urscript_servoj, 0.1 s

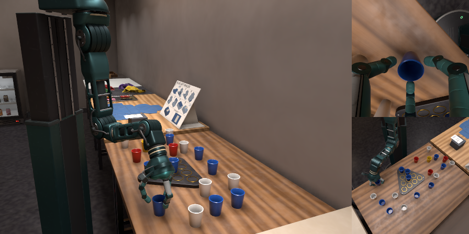R joints 26 -1 109 -13 -70 -160, 389 -176 837, 0 0 -100, -70 71 0, 60, tips 0 -38 152, 33 19 153, -33 19 152. Torso joints 730. Base. Camera 621 -944 1352, -22 94 -27, 97 23 1
servoj([0.4510, -0.0185, 1.8940, -0.2315, -1.2192, -2.7919])
rq_move(151)
set_thumb([0.000, -0.038, 0.152])
set_index([0.033, 0.019, 0.153])
set_middle([-0.033, 0.019, 0.152])
set_torso([0.730])
set_base([0.000, 0.000, 0.0000])

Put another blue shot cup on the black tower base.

servoj([0.4504, -0.0194, 1.8943, -0.2326, -1.2172, -2.7909])
rq_move(157)
set_thumb([0.000, -0.035, 0.152])
set_index([0.030, 0.017, 0.153])
set_middle([-0.031, 0.018, 0.152])
set_base([0.000, 0.000, -0.0002])
